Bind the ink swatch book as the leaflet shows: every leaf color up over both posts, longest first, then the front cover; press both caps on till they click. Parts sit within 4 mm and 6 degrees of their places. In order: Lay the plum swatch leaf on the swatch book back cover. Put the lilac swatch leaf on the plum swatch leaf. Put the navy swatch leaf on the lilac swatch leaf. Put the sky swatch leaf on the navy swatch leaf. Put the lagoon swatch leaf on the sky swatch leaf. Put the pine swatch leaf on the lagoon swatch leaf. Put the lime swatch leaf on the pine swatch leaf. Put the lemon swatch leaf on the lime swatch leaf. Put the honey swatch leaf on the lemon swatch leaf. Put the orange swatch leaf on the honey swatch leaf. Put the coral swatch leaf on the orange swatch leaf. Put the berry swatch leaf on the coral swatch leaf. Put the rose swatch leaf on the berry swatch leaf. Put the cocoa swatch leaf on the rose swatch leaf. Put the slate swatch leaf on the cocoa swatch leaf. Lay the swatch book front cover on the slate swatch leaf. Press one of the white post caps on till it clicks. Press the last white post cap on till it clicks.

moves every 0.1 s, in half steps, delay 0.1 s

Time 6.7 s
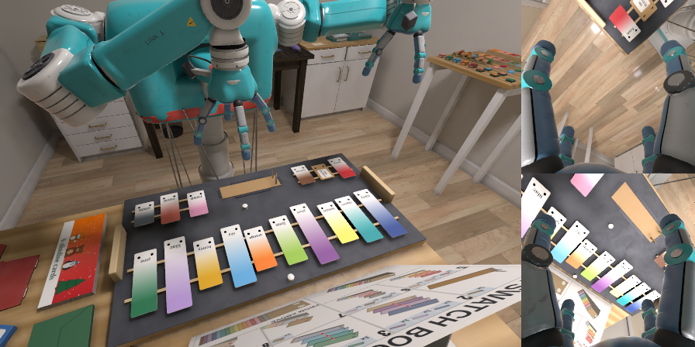C540 R489562356500600500595500532126t500427623i572500623m500572623r428500623e423538351 L579547402500600500405500468126t500573623i573500623m500427623r427500623e601525463

hold
hold
hold
B500500500
L499498502i503500499r497500499
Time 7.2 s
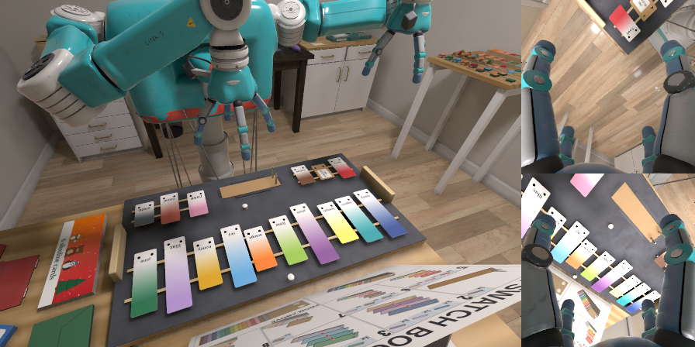C540 R489562356500600500595500532126t500427623i572500623m500572623r428500623e423538351 L579547402500600500405500468126t500573623i573500623m500427623r427500623e601525463

Li510500495r490500495
R499498502 Li515500492r485500492
Li513500492r487500492
Li511500493r489500493
Li510500492r490500492
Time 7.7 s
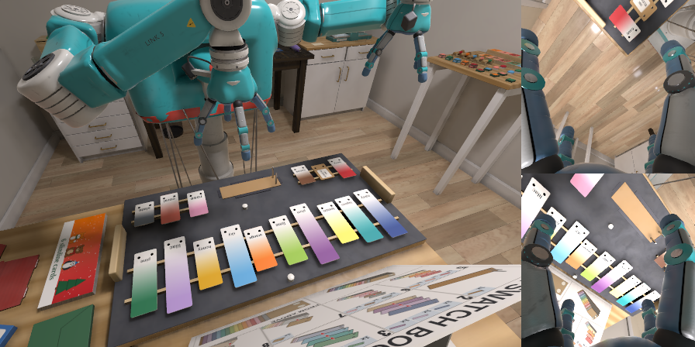C540 R489563356500600500595500532126t500427623i572500623m500572623r428500623e423538351 L579547402500600500405500468126t500573623i587500616m500427623r413500616e601525463

Li508500494r492500494
hold
hold
Ri503500499r497500499
Ri510500495r490500495
